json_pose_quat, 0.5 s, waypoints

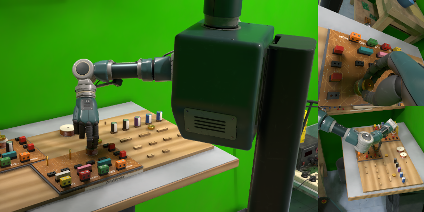R 482 -261 60, 0 -1 -100, -50 87 -1, 18, tips 14 28 125, 24 61 126, 6 62 125, -10 41 64, -22 39 58. Base. Camera -150 931 705, 31 -88 -36, -94 -35 4
{"arm": {"position": [0.482, -0.261, 0.060], "rotation": [0.000, -0.259, 0.966, -0.003], "gripper": 0.018, "thumb": [0.014, 0.028, 0.125], "index": [0.024, 0.061, 0.126], "middle": [0.006, 0.062, 0.125], "ring": [-0.010, 0.041, 0.064], "little": [-0.022, 0.039, 0.058]}, "base": [0.000, 0.000, 0.000]}

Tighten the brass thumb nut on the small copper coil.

{"arm": {"position": [0.482, -0.262, 0.060], "rotation": [0.002, 0.213, 0.977, -0.003], "gripper": 0.003, "thumb": [0.017, 0.046, 0.119], "index": [0.022, 0.049, 0.122], "middle": [0.006, 0.053, 0.122], "ring": [-0.010, 0.041, 0.058], "little": [-0.021, 0.040, 0.054]}}
